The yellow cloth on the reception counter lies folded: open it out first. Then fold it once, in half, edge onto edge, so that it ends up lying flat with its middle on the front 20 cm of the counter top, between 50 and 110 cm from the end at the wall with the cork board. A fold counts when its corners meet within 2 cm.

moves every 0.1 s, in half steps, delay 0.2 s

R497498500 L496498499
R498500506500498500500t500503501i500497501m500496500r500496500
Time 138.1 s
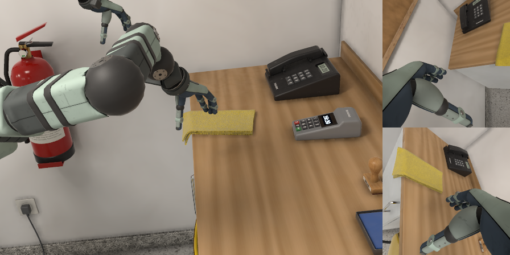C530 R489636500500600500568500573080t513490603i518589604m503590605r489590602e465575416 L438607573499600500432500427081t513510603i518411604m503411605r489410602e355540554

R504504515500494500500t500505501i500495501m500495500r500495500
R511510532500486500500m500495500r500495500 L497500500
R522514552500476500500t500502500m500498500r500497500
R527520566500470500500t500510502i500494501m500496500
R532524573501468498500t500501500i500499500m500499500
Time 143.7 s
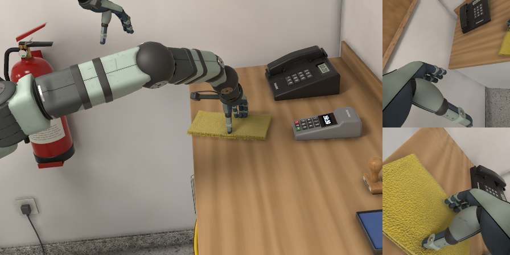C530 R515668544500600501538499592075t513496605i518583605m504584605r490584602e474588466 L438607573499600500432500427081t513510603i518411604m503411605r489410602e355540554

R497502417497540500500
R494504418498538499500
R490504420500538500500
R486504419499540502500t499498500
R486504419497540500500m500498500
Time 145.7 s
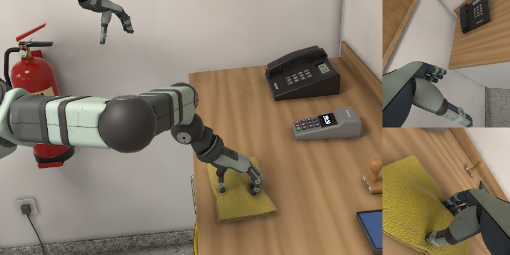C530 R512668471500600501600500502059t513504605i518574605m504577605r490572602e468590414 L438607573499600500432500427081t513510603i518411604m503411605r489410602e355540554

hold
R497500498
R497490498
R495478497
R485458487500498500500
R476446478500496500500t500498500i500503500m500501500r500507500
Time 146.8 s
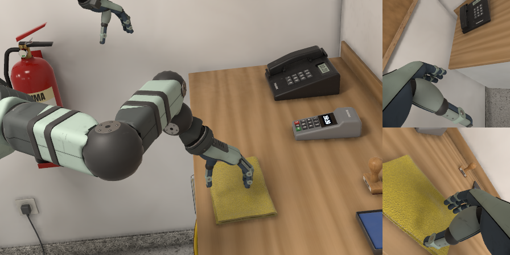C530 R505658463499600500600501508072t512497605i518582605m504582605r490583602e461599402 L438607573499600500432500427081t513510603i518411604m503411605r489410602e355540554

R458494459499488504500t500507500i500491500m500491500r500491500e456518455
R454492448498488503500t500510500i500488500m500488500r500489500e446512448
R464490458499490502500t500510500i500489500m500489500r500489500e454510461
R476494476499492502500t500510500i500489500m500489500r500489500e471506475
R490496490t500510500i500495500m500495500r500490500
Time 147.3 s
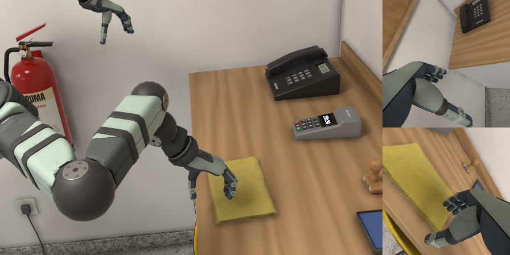C530 R496657454496600499598505518056t513504605i518573605m504572605r490574602e451605392 L438607573499600500432500427081t513510603i518411604m503411605r489410602e355540554

R497498498500500500500t500509500i500495500m500495500r500495500
Rt500503500i500496500r500496500
Rt501517496i499486497m500492498
R497500500t500501500i500498500m499498500
R504508498501498498500t501508498i500496499m500497499
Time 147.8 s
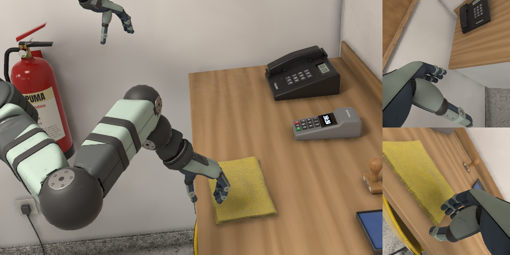C530 R494657452495600499598505520030t513518605i518560605m504562605r490562602e447606389 L438607573499600500432499427081t513510603i518411604m503411605r489410602e355540554

R512518496501496498500t500494501i500505501m500502501e490498490
R519530494501494498500e487496491
R519536494500494497500e490498493
R513532495
R504526498
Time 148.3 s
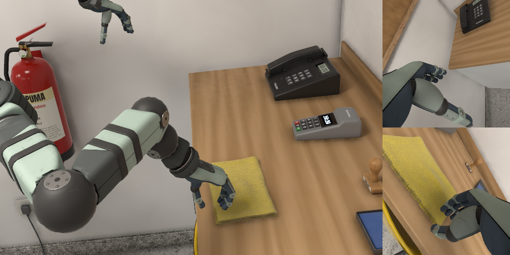C530 R497662451496600499597504523029t513519604i517560605m504561605r490562602e445606388 L438607573499600500432500427081t513510603i518411604m503411605r489410602e355539554

R498520499
R498516499
R498510499
R496504499
Ri500502500
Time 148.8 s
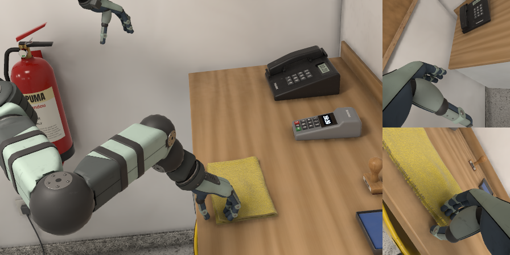C530 R499668450497600499597503524030t513517604i517560605m504561605r490562602e444606387 L438607573499600500432500427081t513510603i518411604m503411605r489410602e355540554

hold
Ri501502501m499501501
R496500499
Rt500502500i500500501m500499501r500497500
Rt500505500i500496500m500495500r500495500
Ri500494500r500495500
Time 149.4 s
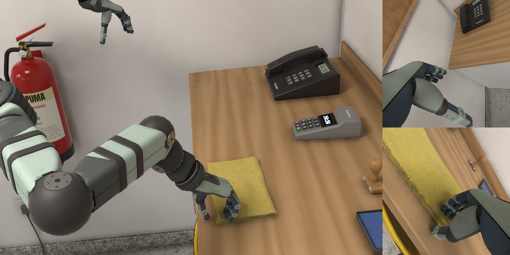C530 R499668450497600499597503524031t513517604i518561605m503561605r490562602e444606387 L438607573499600500432500427081t513510603i518411604m503411605r489410602e355540554

Rt500504500i500494500m500494500r500494500
R496500499t500504500i500495500m500495500r500494500
Rt500504500i500494500m500495500r500494500
Rt500504500i500494500m500495500r500494500
Rt500504500i500494500m500495500r500494500
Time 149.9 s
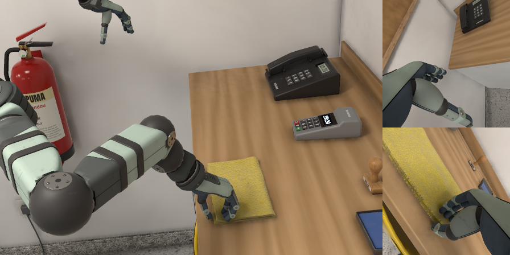C530 R499668450497600499597503524018t513523604i517554606m503554605r490553602e444606387 L438607573499600500432500427081t513510603i518411604m503411605r489410602e355540554

Rt499504500i500494500m500495500r500494500
Rt499504500i500494500m500495500r500494500
Rt500505500i500493499m500495500r500494500
Rt500505500i500493499m500495500r500494499
Rt500505500i500494498m500495500r500495499
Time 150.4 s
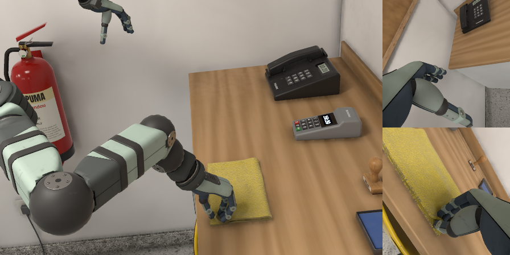C530 R499668450497600499597503524005t512529604i517546606m504547605r490544603e444606387 L438607573499600500432500427081t513510603i518411604m503411605r489410602e355540554

Rt500506500m500495500
Rt500503499i500495498m500494499
Rt501513496i499494498m500496498
Rt503530486i498484493m501492495
Rt506543473i497476486m501488492
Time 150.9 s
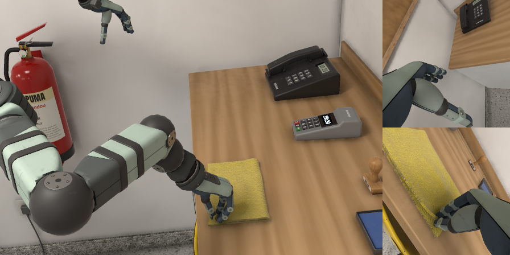C530 R499668450497600499597503524000t513530606i518542605m503542606r490539602e444606387 L438607573499600500432500427081t513510603i518411604m503411605r489410602e355540554

R496498499t507544469i497474484m501487491
R500490500t507542470
R503480500
R507470500
R509466501m501486492
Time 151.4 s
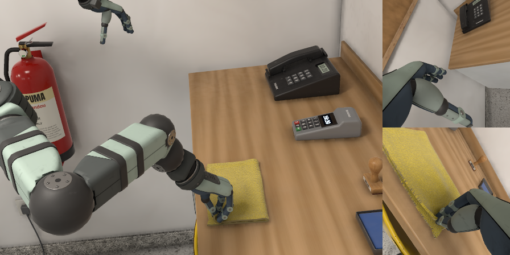C530 R499667450497600499597503524000t512535604i518541605m504542605r490539602e445606387 L438607573499600500432500427081t513510603i518411604m503411605r489410602e355540554

R508468503
R504474501
R500484500
hold
hold
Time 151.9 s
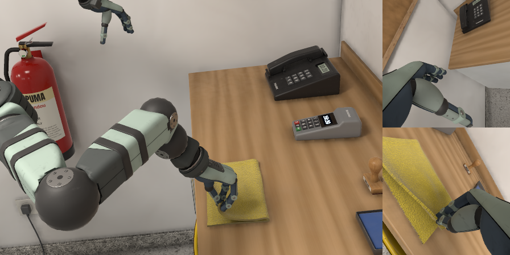C530 R502660450497600499597503524000t512536604i518541605m503542605r490539602e446605388 L438607573499600500432500427081t513510603i518411604m503411605r489410602e355540554

Rt508539472
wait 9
Ri497476485
hold
R497498500
hold
hold
hold
hold
hold
hold
hold
hold
R510492500
R526486498
R548476497
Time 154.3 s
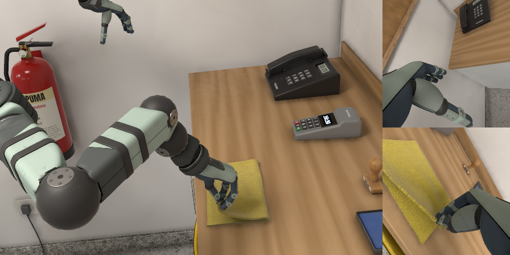C530 R502660450497600499597503524000t511536604i518540605m503542605r490539602e447605389 L438607573499600500432500427081t513510603i518411604m503411605r489410602e355540554

R570468498
R587472498500502503500
R594482498498504506500
R598496496498506510500
R597510495498510513500
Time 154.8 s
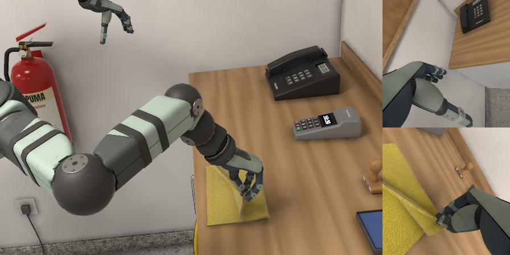C530 R520654450495600499597505523000t511536604i518540605m503542605r490539602e456600397 L438607573499600500432500427081t513510603i518411604m503411605r489410602e355540554

R587518495498510513500
R575522494498508510500
R562526495497506505500
R552530495
R539530496
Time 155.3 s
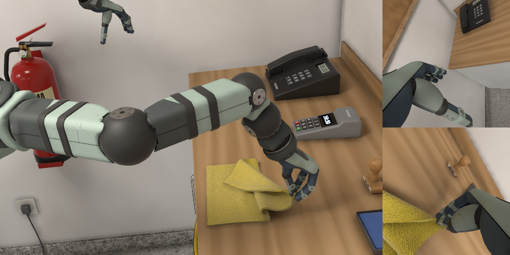C530 R543658449483598498597517516000t512536604i518540605m503542605r490539602e470594418 L438607573499600500432500427081t513510603i518411604m503411605r489410602e355539554

R528526498
R516524499
R506520499
R498510499
hold
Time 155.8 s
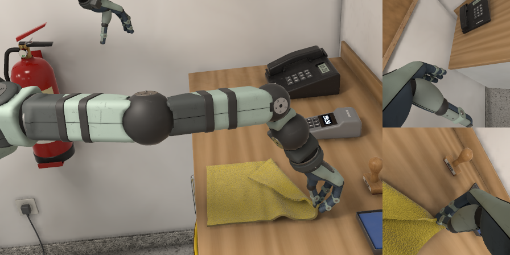C530 R553666449483598497597517516000t512536604i518540605m503542605r490539602e474596428 L438607573499600500432500427081t513510603i518411604m503411605r489410602e354539554

R496498499
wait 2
Rt508539473m501486492
Rt505530482i498484491m501492494r499504501
Rt502507496i500502499m500503498r500508500
Rt501490500i500513501m499511499r499517502
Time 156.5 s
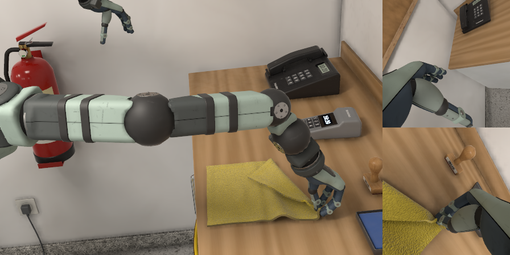C530 R553667449483599497597517515000t512536604i518540605m504542606r490539602e474596428 L438607573499600500432500427081t513510603i518411604m503411605r489410602e354539554

Rt501487501i500516501m499511500r500513501
Rt502486502i499513500m499510501r500509500
Rt501493501i500505500m500504501
Rt500498500
R496494499r500501500
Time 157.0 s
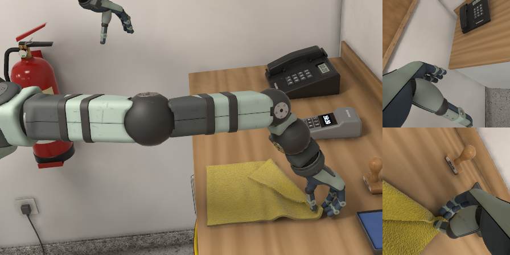C530 R553667448483599497597517515019t513524605i518556605m503555605r489555603e474596428 L438607573499600500432500427081t513510603i518411604m503411605r489410602e354539554

R496486499t500496500i500503500m500504500r500505500
R494474501t500494500i500506500m500506500r500507500
R491466506
R485464511
R475470519
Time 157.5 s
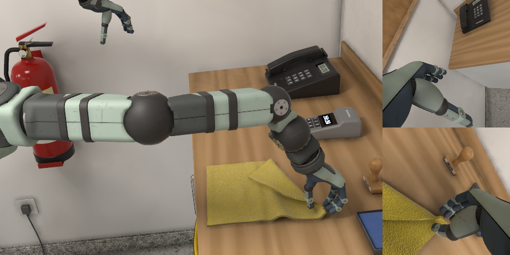C530 R553664449483599497597517515027t513519604i518560606m503560605r489560602e473594427 L438607573499600500432500427081t513510603i518411604m503411605r489410602e354539554

R466478527501498498500
R451484542502494497500
R437484551502490494500
R429486560501488491500
R425486565503488492500e488510472
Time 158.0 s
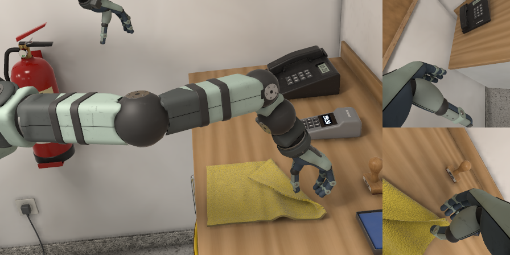C530 R544658457485599497597515518031t513518604i518562606m503561605r489562602e470593418 L438607573499600500432500427081t513510603i518411604m503411605r489410602e354539554

R423488568502488494500e495510487
R424490566501490496500
R429490563502490494500
R435490557503492495500
R450494540502494497500
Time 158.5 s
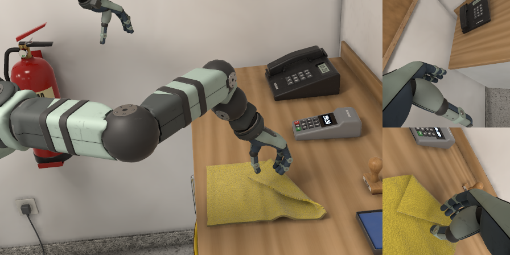C530 R525655474492600497596508528031t513518604i518562606m503561605r489562602e468594414 L438607573499600500432500427081t513510603i518411604m503411605r489410602e355539554

R467496526501496498500
R485496511
R493498503
hold
hold
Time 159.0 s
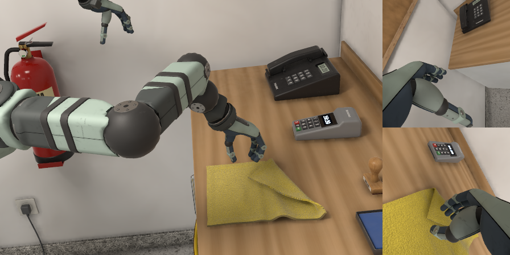C530 R516654482495600498595505532031t513518604i518562606m503561605r489562602e469594415 L438607573499600500432500427081t513510603i518411604m503411605r489410602e355539554

R503510502500504500500
R510524507500508500500
R515538510499512502500
R515546510499514502500
R510540507499510502500
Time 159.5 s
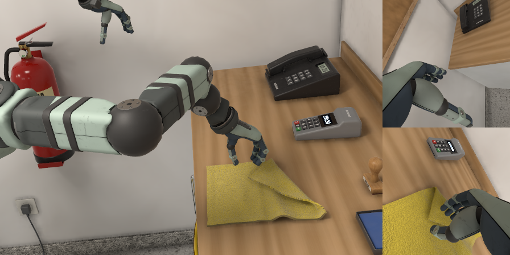C530 R518659483494600498596506527031t513518604i518562606m503561605r489562602e470594418 L438607573499600500432500427081t513510603i518411604m503411605r489410602e355539554

R505530503500504500500
R500522500
R497520498
hold
R496504499
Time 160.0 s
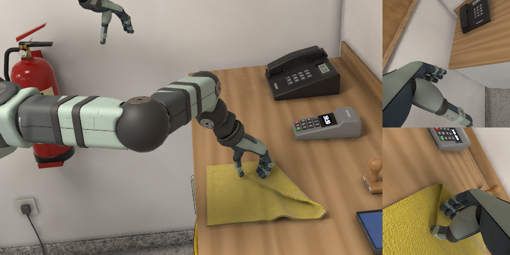C530 R520667484493600498597507523031t513518604i518562606m503561605r489562602e472595421 L438607573499600500432500427081t513510603i518411604m503411605r489410602e355539554

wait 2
R496502499
R496500499t500502500i500498500m500499500r500498500
Rt500505500i500495500m500495500r500494500
Rt500505500
Rt500505500i500495500m500495500r500494500
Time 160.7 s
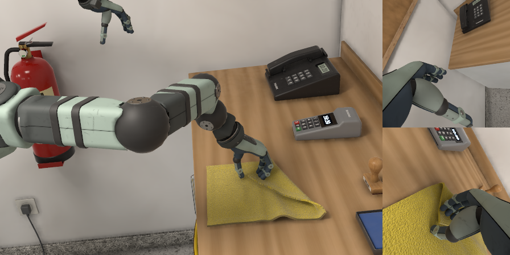C530 R520668484494600499597506523028t513519604i518560605m503560605r489560602e472596421 L438607573499600500432500427081t513510603i518411604m503411605r489410602e355539554

Rt500504500i500494500m500495500r500494500
Rt500504500m500495500r500494500
Ri500494500m500495500r500494500
Rt500504500i500494500m500495500r500494500
Rt500504500i500494500m500496500r500494500
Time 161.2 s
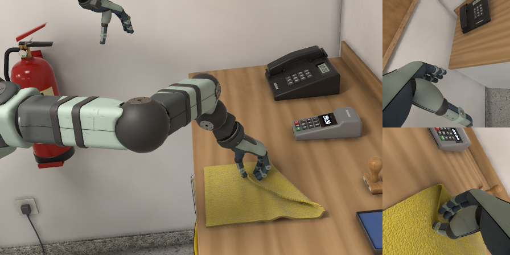C530 R520668484494600499597506523014t513526604i518553606m503552605r489551603e472596422 L438607573499600500432500427081t513510603i518411604m503411605r489410602e355539554

Rt500504500i500494500m500496500r500494499
Rt500504500i500494500m500496500r500493499
Rt500504500i500493499m500496500r500494500
Rt499505500i500493498m500496500r501495500
Rt500505500i500494498m500496500r501496500
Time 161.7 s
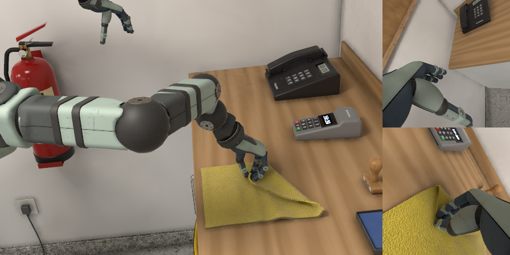C530 R520668484494600499597507523001t513531605i518544606m503546605r489542602e472596422 L438607573499600500432500427081t513510603i518411604m503411605r489410602e355539554

Rt500506500m500496501
Rt500507499m500495500
Rt500509499m500494500
Rt501514496i499497499m500496498
R498500499t504531485i498487494m501491494
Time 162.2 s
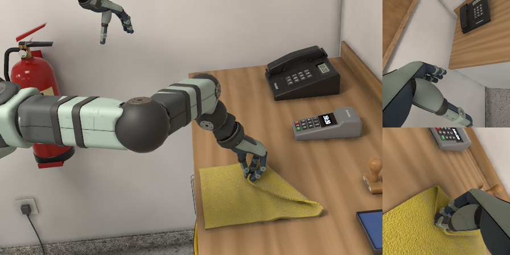C530 R520668484493600499597507523000t512532606i518540605m503542607r490538602e472596422 L438607573499600500432500427081t513510603i518411604m503411605r489410602e355539554

Rt507546472i496477487m502485491
R498498499t508547468i496475484m503483490
R502492501t509544470
R505484503t509543470
R508476506i497479486
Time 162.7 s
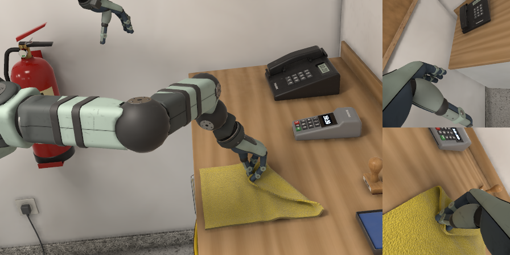C530 R520667484493600498597507523000t511540604i518537603m502544607r490538602e472595422 L438607573499600500432500427081t513510603i518411604m503411605r489410602e355539554

R511470505
R508472506i496478486m503481489
R507478505
hold
R500494500
